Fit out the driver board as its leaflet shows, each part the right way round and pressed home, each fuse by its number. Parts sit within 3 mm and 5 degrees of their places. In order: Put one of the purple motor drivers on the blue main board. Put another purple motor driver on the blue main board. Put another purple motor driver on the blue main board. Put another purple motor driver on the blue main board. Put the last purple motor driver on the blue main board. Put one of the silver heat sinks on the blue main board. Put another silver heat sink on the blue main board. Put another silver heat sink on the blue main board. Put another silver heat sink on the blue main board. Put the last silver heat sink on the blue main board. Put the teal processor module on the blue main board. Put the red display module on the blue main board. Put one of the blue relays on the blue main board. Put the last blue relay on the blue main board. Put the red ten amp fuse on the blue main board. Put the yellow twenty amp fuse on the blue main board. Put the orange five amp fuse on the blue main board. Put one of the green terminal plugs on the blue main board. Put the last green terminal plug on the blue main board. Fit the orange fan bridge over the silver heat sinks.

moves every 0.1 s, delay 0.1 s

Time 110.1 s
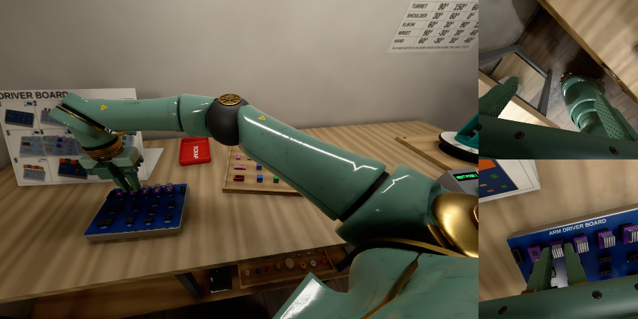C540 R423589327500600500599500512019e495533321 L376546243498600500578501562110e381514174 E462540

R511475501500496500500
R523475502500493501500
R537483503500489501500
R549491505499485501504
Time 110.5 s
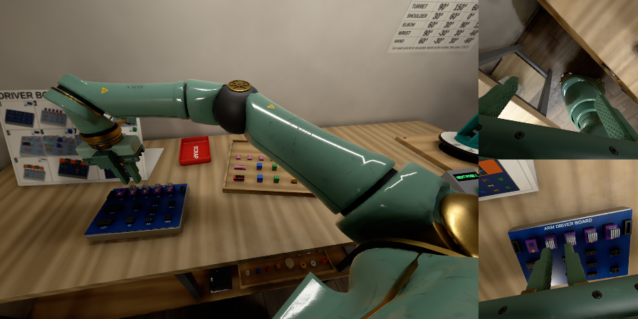C540 R428580327499600500598501519019e501527325 L376546243498600500578501562110e381514174 E462540

R558496507499482501500
R562499507499480500497
R564499506500480500500
R563500506500480501500
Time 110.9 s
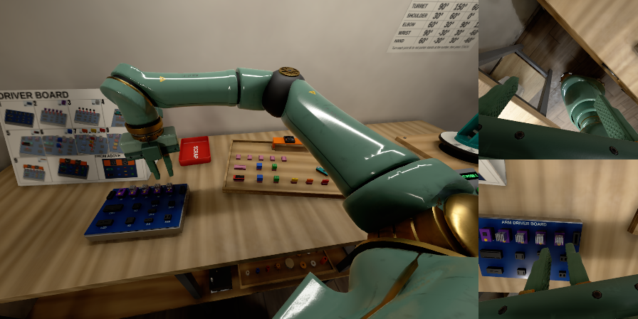C540 R455578330497600499588503547020e532525340 L376546243498600500578501562110e381514174 E462540

R563500506499480500500
R564500506499480500500
R564500506500480500500
R563500506500480501500
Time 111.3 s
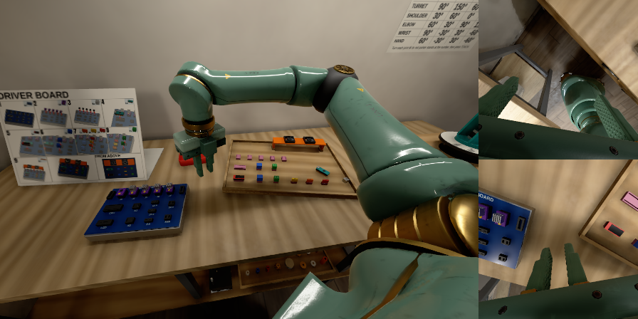C540 R478578333495600499573505568020e553525341 L376546243498600500578501562110e381514174 E462540

R562500506500480501500
R562500507500480500500
R563500507501480500500
R563501506501480501500
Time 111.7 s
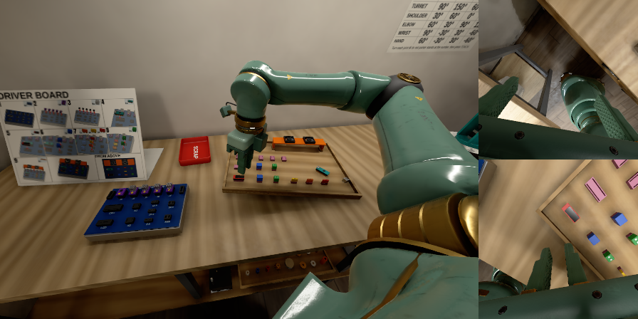C540 R505578335493600498549505587020e582528335 L376546243498600500578501562110e381514174 E462540

R563501505500480501500
R562501506501480500500
R563500507501480500500
R563500507501480500500e533527458
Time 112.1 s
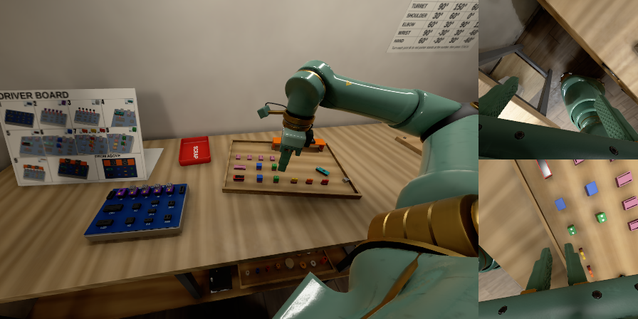C540 R532578338491600497521505598020e606537319 L376546243498600500578501562110e381514174 E462540

R564501508501480501500e528524457
R563505508501481501500e524517457
R563512506501481500500e520509458
R560521506501481500500
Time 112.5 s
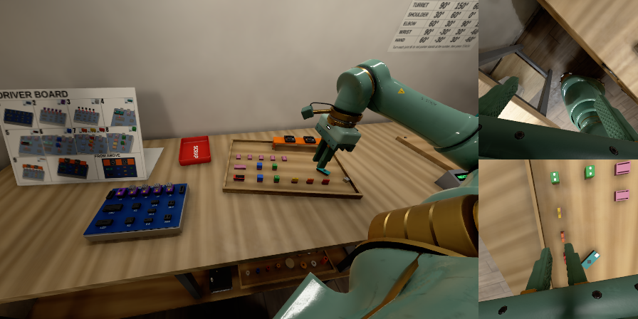C540 R559578341489599496491503600020e619547299 L377545243498600500578501562110e381514174 E462540

R554528506502483501500
R543529505502487500500
R530525503501491499500
R517517502500495499500e502504491
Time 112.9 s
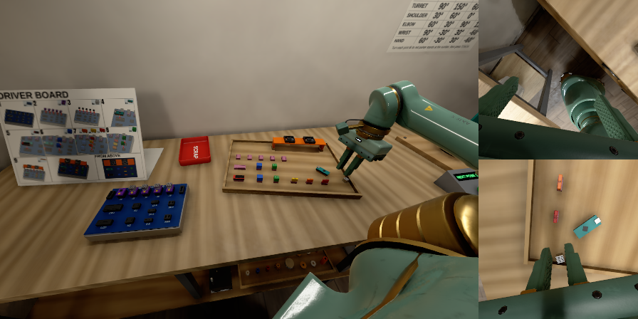C540 R581589343488599496466500594020e624549284 L376546243498600500578501562110e381514174 E462540

R507509501
R502504500
hold
hold
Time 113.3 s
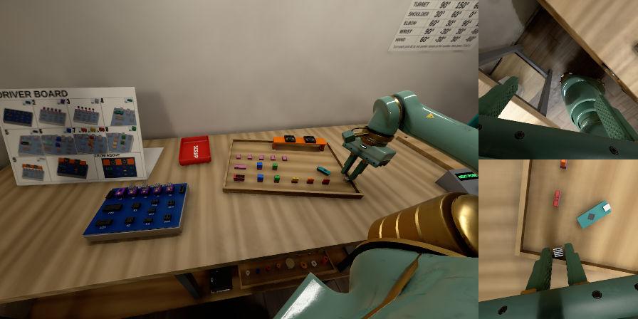C540 R586594343489599495462500592020e625549281 L377545243498600500578501562110e381514174 E462540

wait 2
R500500499500501500500
R499502499
R499506499
R499509499501501500500
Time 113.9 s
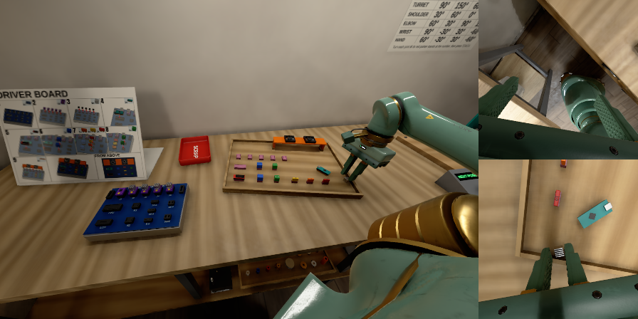C540 R586594343489599495463500593020e625550281 L377545243498600500578501562110e381514174 E462540

R500510499
R500507499
R500504500
hold
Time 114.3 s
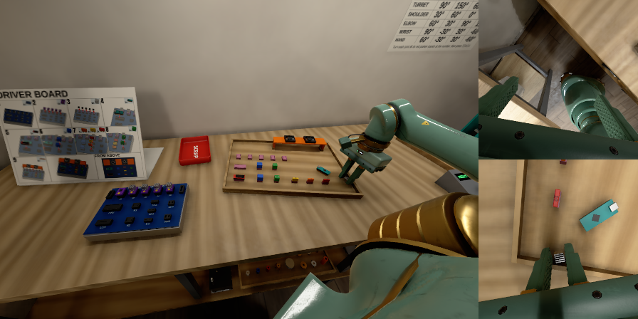C540 R586598343489599496464500593020e625551280 L377545243498600500578501562110e381514174 E462540

hold
R500499499500500500480
hold
hold
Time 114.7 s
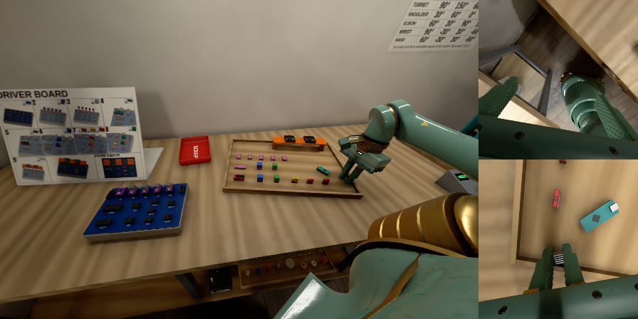C540 R586599343489599496464500593012e625551280 L377545243498600500578501562110e381514174 E462540

R501500500
hold
hold
hold
R500497500
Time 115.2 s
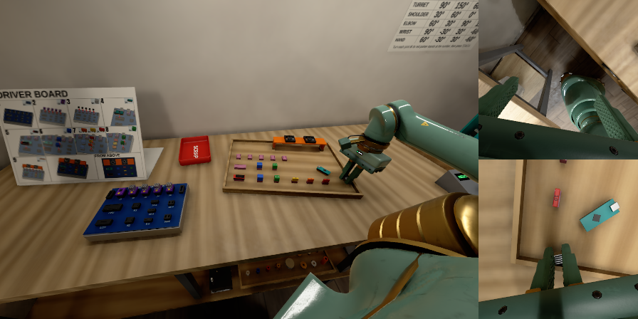C540 R586599343489599496464500593012e625551280 L377545243498600500578501562110e381514174 E462540

R500494499
R500489499
R500486499e500498502
R500488500e500501501
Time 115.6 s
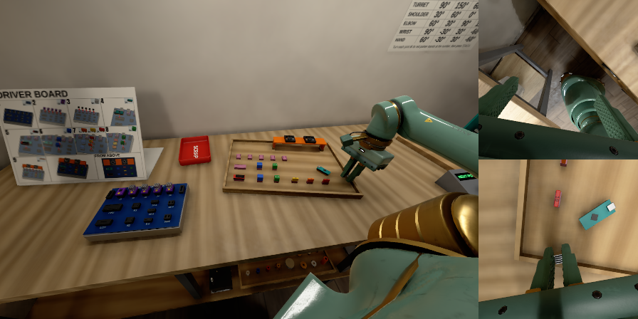C540 R586595343489599496464500593012e625550280 L377545243498600500578501562110e381514174 E462540

R500493500e500500501
Re500498501
hold
hold
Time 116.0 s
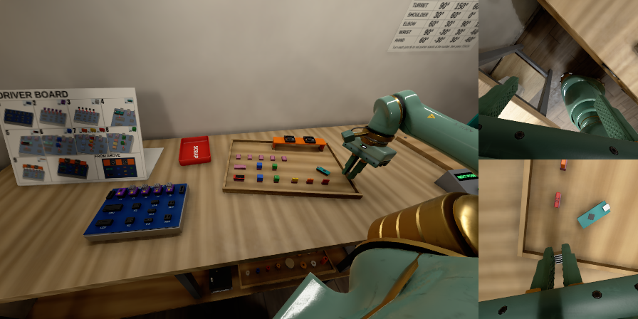C540 R586593343489599496464500593012e625550281 L377545243498600500578501562110e381514174 E462540

R500494499
R498488499
R493478499
R485470498
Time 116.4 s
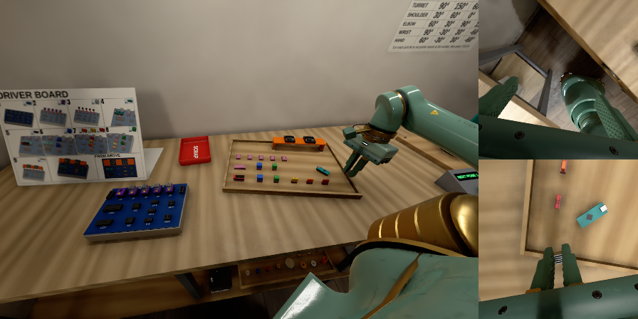C540 R585589343489599496464500593012e625549281 L377545243498600500578501562110e381514174 E462540

R471473497499501500500e496496519
R458482495499502500500e493501525
R448491494500502501500e490502530
R442497494500502501500e487499535
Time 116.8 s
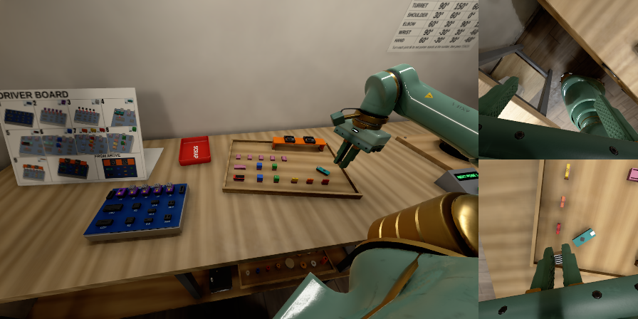C540 R567579341489599496466500594012e622546293 L377545243498600500578501562110e381514174 E462540

R441499494500502501500e482495538
R439500493500503501500
R439500494500503501500
R439499494500502501500
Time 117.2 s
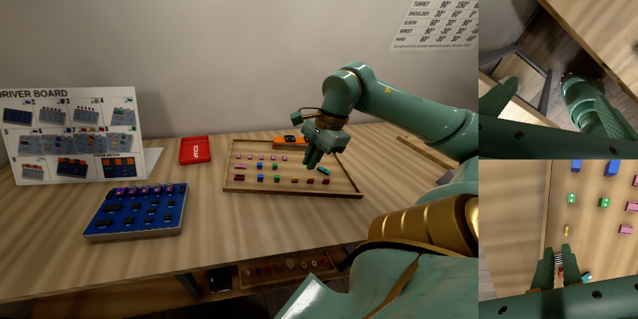C540 R545578338490599496469500595012e615543306 L377545243498600500578501562110e381514174 E462540

R439500494500502502500e464477542
R439500493500503502500e458476539
R440499493e453476536
R439499493500502501500
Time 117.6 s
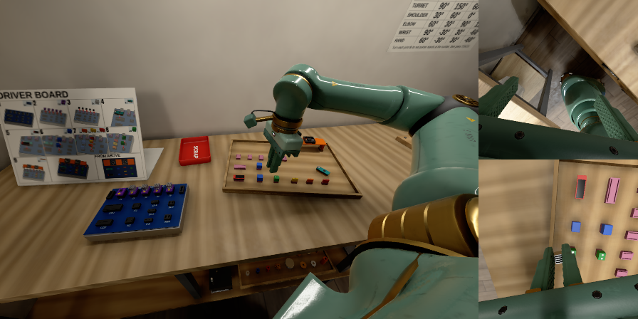C540 R518579336489599497473500596012e598534325 L377545243498600500578501562110e381514174 E462540

R438499494500503501500
R438500494500503502500
R438500493500502502500
R438500493500502501500
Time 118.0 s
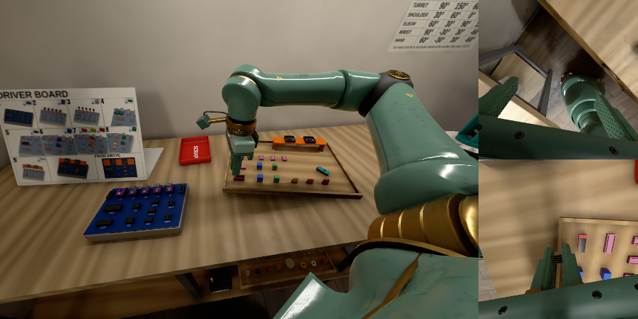C540 R491579333489599497476501597012e574526338 L377545243498600500578501562110e381514174 E462540

R438499494501503501500
R439499494
R440499494500502502500
R439499493500503502500
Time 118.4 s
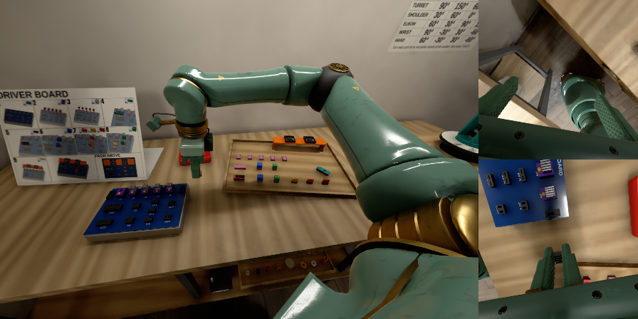C540 R464579330489599497479500598012e547524341 L377545243498600500578501562110e381514174 E462540

R439500494501503501500
R438500495501502501500
R439500495501502501500
R441502495501503502500
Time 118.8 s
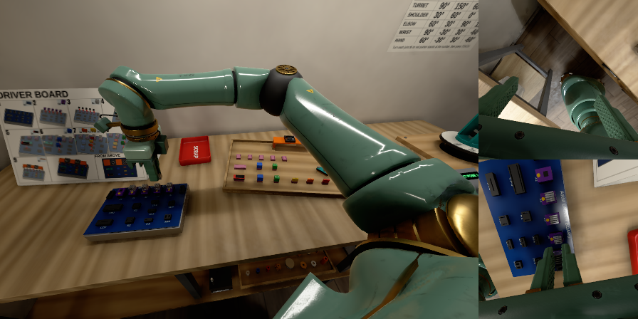C540 R437579328489599497483501599012e520524336 L377545243498600500578501562110e381514174 E462540

R445507495501503502500
R452512496
R466515497501501501500
R479515499
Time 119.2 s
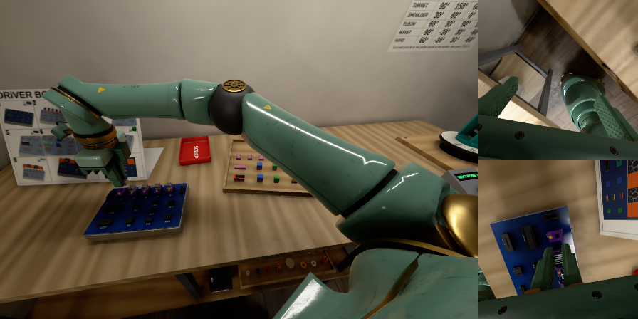C540 R415583325489599498486501599012e497527322 L377545243498600500578501562110e381514174 E462540

R490511501
R497506501
hold
hold
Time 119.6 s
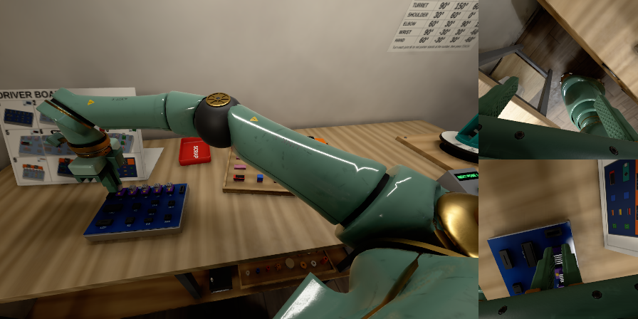C540 R411587325488599499486500599012e491531317 L377545243498600500578501562110e381514174 E462540

hold
R501501500
R501502499
R500504499
R500505500
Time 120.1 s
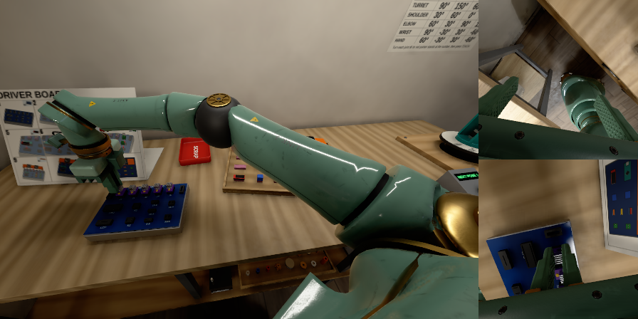C540 R411587325488599499486500599012e491531317 L377545243498600500578501562110e381514174 E462540

R501504500
R500504500
R500505500
hold
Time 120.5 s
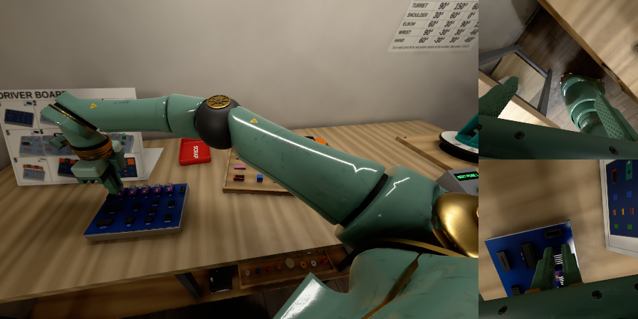C540 R411588325488599499486500599012e491532317 L377545243498600500578501562110e381514174 E462540

R500503500
R500501500
R500500500
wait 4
R500500500500501500515
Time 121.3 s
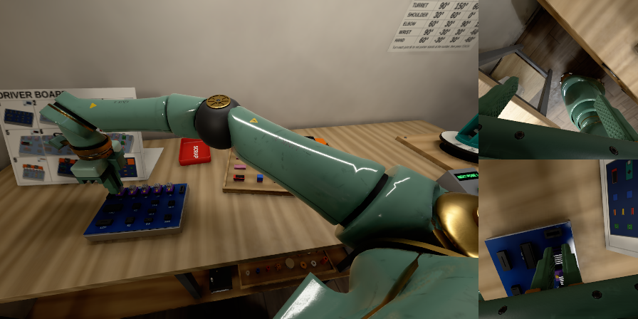C540 R411588325488599499486500599012e491532317 L377545243498600500578501562110e381514174 E462540

R500500500500501500507
hold
hold
R501497499
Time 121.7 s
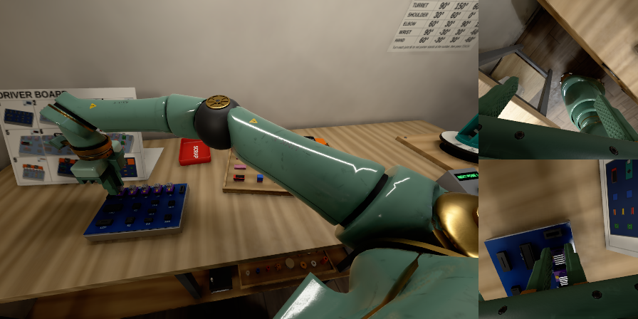C540 R411588325488599499487500599019e491532317 L377545243498600500578501562110e381514174 E462540

R501493499
R504485500
R510476502500501500500
R522475504499504500500
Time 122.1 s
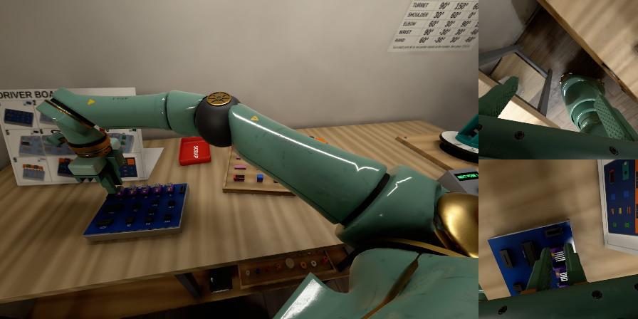C540 R412585325488599499487500599019e492530317 L377545243498600500578501562110e381514174 E462540

R536484506499506499500
R548492508499508499509
R556497510499509498500
R561499511498510498500
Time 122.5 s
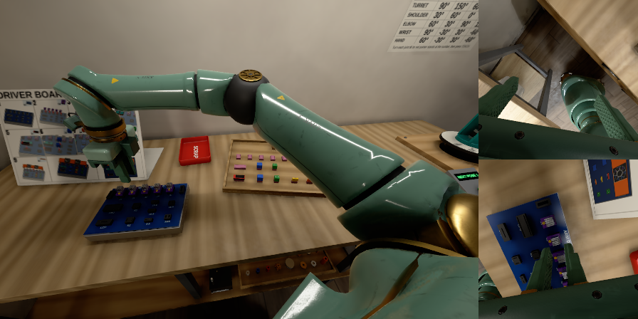C540 R426578328488599499496500600019e506524328 L377545243498600500578501562110e381514174 E462540

R562500511498510498500
R562500511498510498500
R562500510499511497500
R562500510499511497500
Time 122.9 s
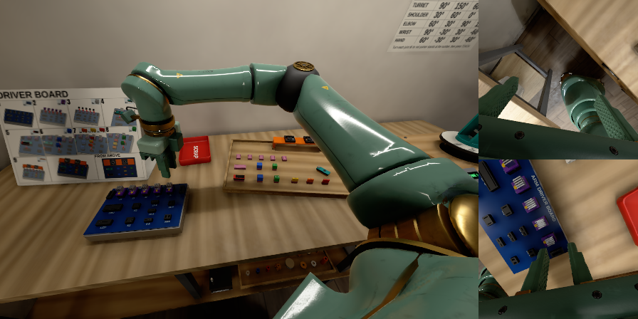C540 R453578333489599499511502599028e532523339 L377545243498600500578501562110e381514174 E462540

R561499510499510497500
R562499510499510497500
R561500510498510498500
R561500511498510498500
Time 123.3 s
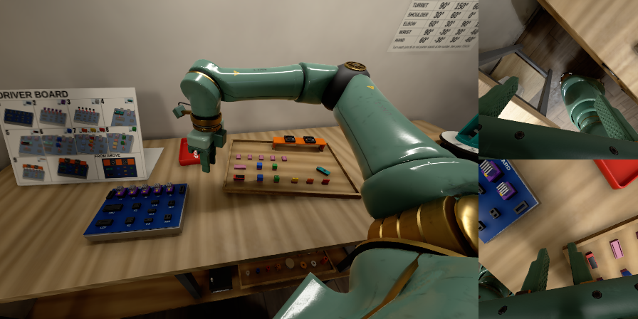C540 R480577338492600500527502596028e557524341 L377545243498600500578501562110e381514174 E462540

R561500511499510497500
R561500511500511497500
R561500511500511498500
R561500510499510498500
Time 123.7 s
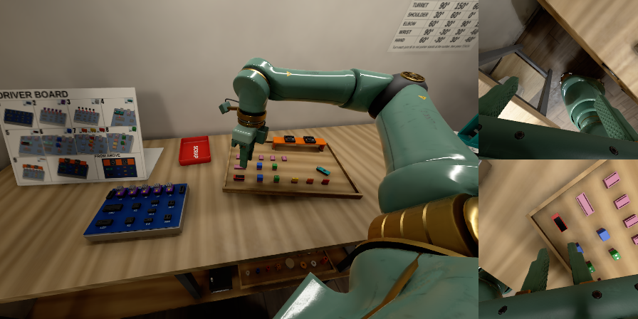C540 R506577343494600500542503591028e582527334 L377545243498600500578501562110e381514174 E462540

R561501510499510497500
R561501510499510497500
R561500510500510497500
R562504511500511497500
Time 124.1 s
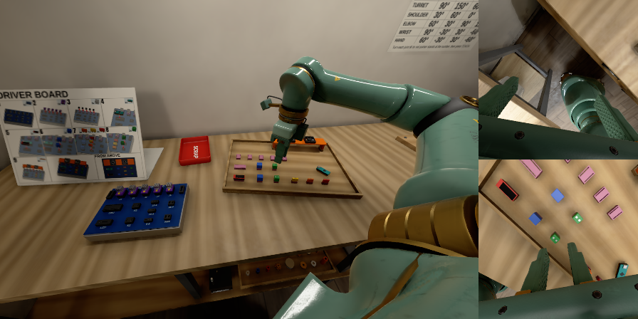C540 R536578348496600499557503582028e606538318 L377545243498600500578501562110e381514174 E462540

R562511512500511498500
R558519511500510498500e521522467
R552526510500508497500
R542528508500507498500
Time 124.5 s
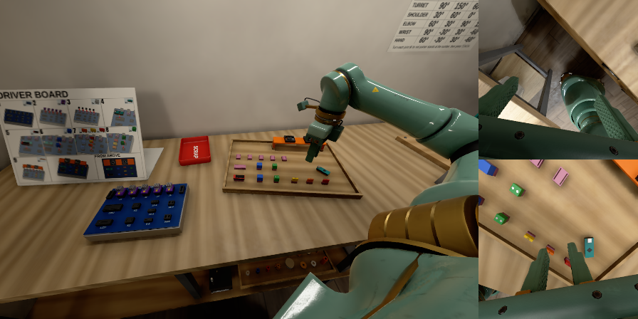C540 R559582352497600500568502574028e615545307 L377545243498600500578501562110e381514174 E462540

R530524505500505498500
R517516503
R507510501500501499500
hold
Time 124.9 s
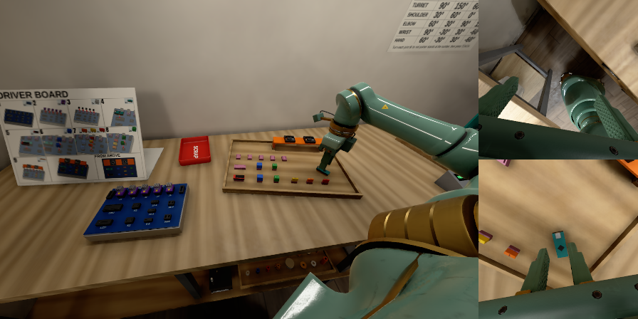C540 R572592355499600500573501569028e619549299 L377545243498600500578501562110e381514174 E462540

hold
hold
R500503500500501500500
R500507500500502500500
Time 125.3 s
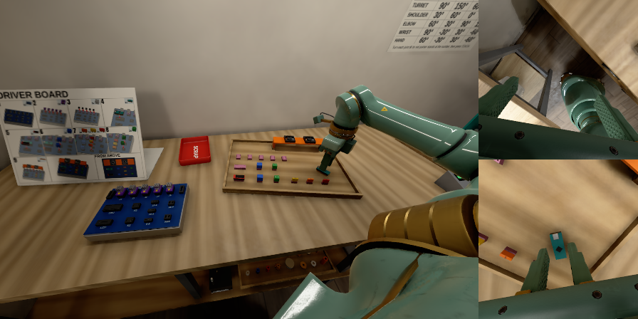C540 R573593355500600500573500568028e619549299 L377545243498600500578501562110e381514174 E462540

R500510500
R500511500
R501508500
R501503500
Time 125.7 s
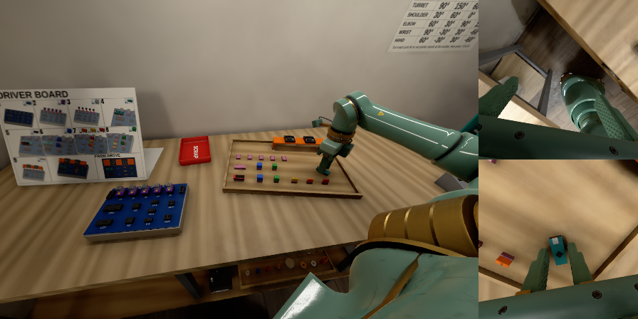C540 R573598355500600499574501567028e619550299 L377545243498600500578501562110e381514174 E462540

hold
R500500499
R500500499500500500472
hold
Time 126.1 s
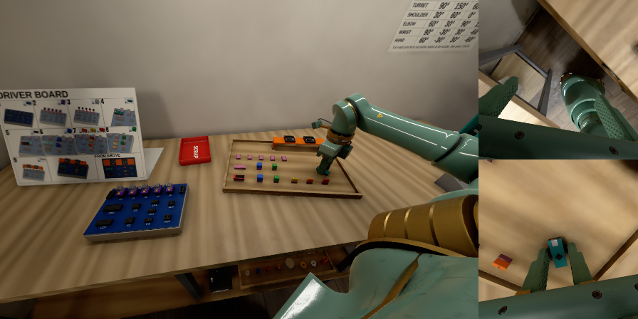C540 R573599355500600500574501567028e619550298 L377545243498600500578501562110e381514174 E462540

hold
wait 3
R500497500
R500493500
R500487500e499500502
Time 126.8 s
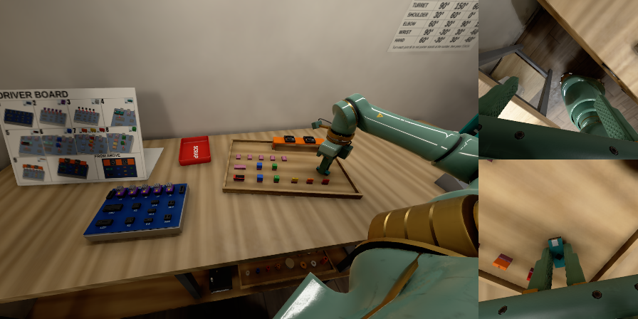C540 R573598355500600499574501567017e619550298 L377545243498600500578501562110e381514174 E462540

R500482500e500500501
R500485499
R500491499
R500496500
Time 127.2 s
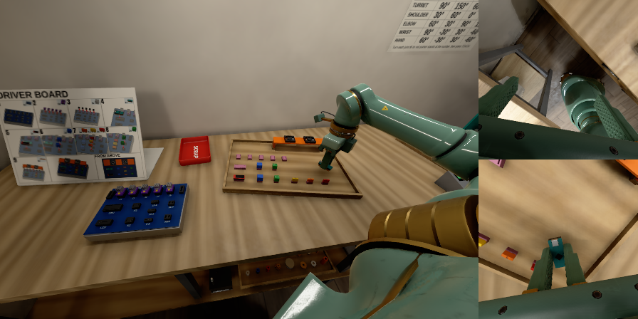C540 R573592355500600500574500567017e619549299 L377545243498600500578501562110e381514174 E462540

hold
hold
hold
R501495499
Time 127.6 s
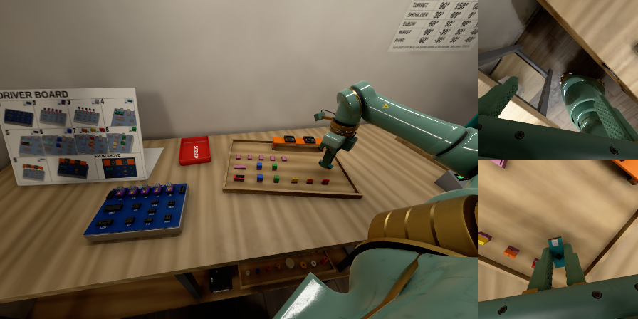C540 R573591355500600499574501567017e618549299 L377545243498600500578501562110e381514174 E462540

R499490499
R493481497500499500500
R485475496500498500500
R472480493500495500500
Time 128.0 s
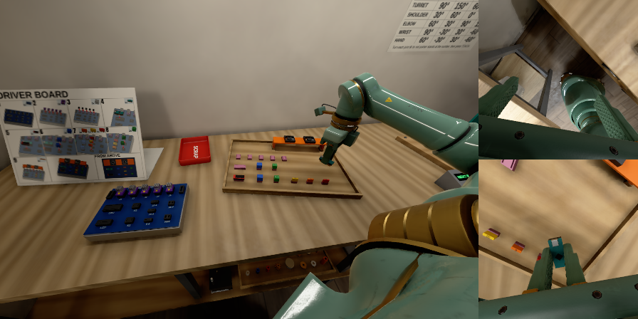C540 R570585354500600500574500568017e618547300 L377545243498600500578501562110e381514174 E462540

R460489489500493500500
R450495487500491500500
R443497485500490501500
R441499484500490501500
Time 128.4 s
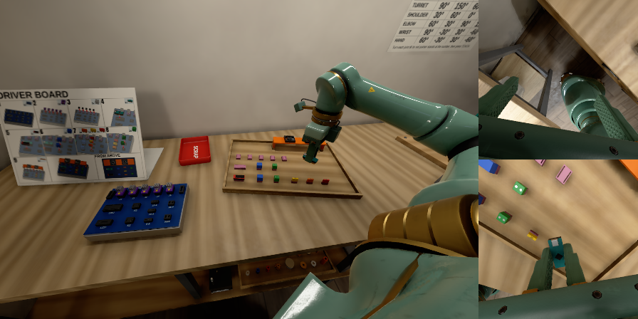C540 R552581350501600500565499576017e613542310 L377545243498600500578501562110e381514174 E462540

R440501483499489501500
R440501483499489501500e462478535
R441500484500490501500e457478533
R441499484500490501500e452480530
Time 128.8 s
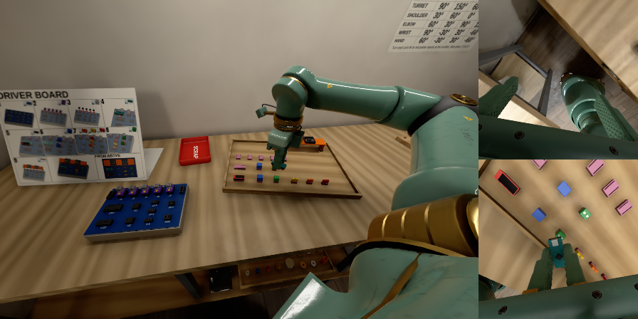C540 R525581342501600500552500585017e598534325 L376546243498600500578501562110e381514174 E462540

R441499485500489502500e448483526
R440499485500489502500
R440499484500490501500
R441499484500490501500
